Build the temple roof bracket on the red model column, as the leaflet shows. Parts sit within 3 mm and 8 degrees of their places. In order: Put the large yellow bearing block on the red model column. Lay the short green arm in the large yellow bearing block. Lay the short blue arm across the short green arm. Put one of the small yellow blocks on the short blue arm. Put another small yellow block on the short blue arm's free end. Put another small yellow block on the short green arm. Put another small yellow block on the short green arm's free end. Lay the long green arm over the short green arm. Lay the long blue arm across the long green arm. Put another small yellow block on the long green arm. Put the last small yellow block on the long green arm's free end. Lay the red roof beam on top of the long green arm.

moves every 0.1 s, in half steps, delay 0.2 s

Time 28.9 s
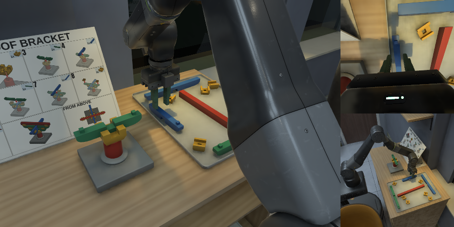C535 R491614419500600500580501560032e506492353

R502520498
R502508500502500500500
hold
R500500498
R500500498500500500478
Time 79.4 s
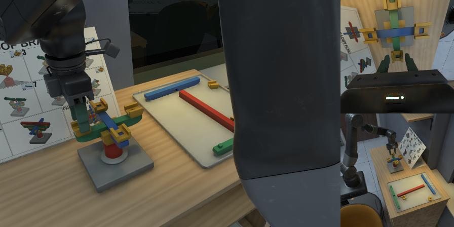C535 R451584360499600499556500417043e503469307

R577486518
R596494526
R607500529
R607506529
R605510529
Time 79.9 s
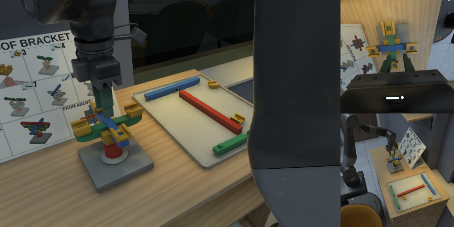C535 R469580365499600499556500417032e515465306

R607514529502502498500
R607518531
R607518533
R607520533
R605524531
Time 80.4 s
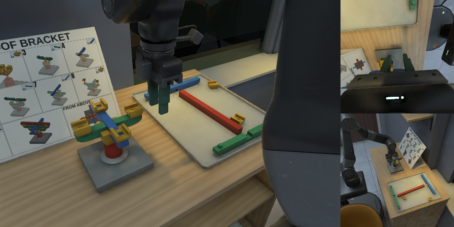C535 R497583373499600499555500417032e524464309

R603530529
R601534529
R598534528
R598536526
R594540526
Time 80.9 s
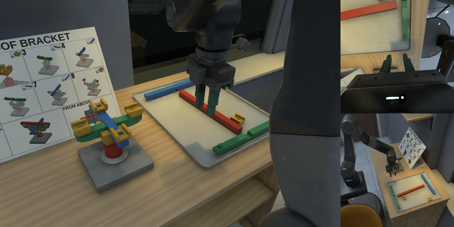C535 R525591381499600499555500417032e530466319

R590548527502500498500
R576552522
R554556515
R529548508
R513534504
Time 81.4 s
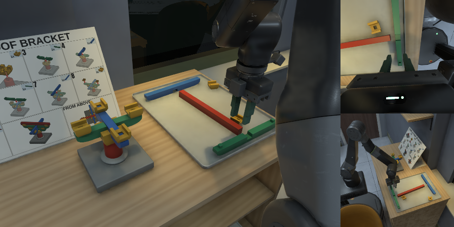C535 R548603388500600500555500416032e537472334

R502518500
R500508498
hold
hold
hold
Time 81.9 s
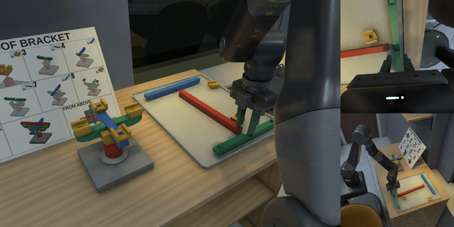C535 R551610389500600500555500417032e538475339

hold
hold
R498498498
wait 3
R498508496
R497518494
R498530496
R500538498
R500534498
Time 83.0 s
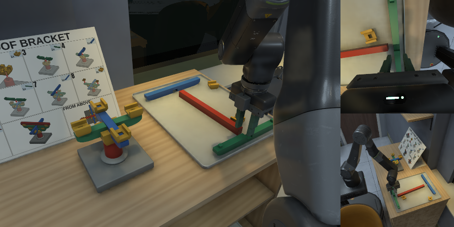C535 R551613389500600500555500417032e537477342

R500524498
R500510498
hold
hold
R500498498500500500477
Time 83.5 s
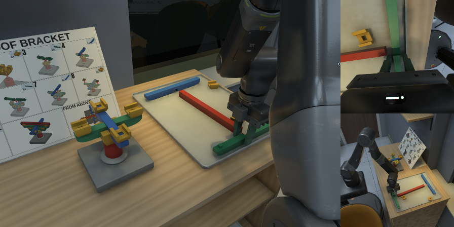C535 R551620389500600500555500417032e537480346

hold
hold
hold
hold
hold
R500496498
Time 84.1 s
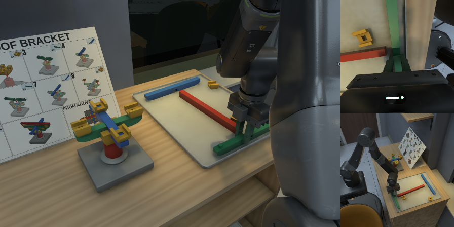C535 R551620389500600500555500417019e537480346

R500490498
R500478498
R498464498
R498458496
R499458496
R500466498
